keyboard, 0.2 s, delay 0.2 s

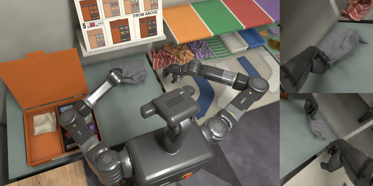R 248 994 701, -2 100 1, -73 -2 68, 40, tips 15 19 124, 21 74 125, 4 75 125, -13 75 122, -28 77 109. L -59 1053 715, 0 100 4, 2 4 -100, 1, tips 16 -39 123, 21 -55 125, 4 -56 125, -12 -51 122, -28 -52 109. Base. Camera 1901, 6 86 51, 100 -7 0

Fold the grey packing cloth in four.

R> a22 f9 w9 q2 j1 L> a8 s7 e3 x1
